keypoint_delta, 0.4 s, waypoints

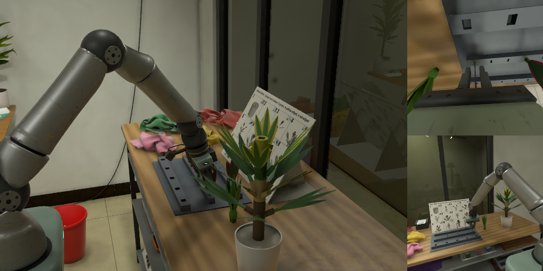R 8 639 1202, 25 97 7, -28 0 96, 20. Base. Camera 703, -1 37 93, 100 2 0

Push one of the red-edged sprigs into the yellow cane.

R500500500494500519506500481 B500500500
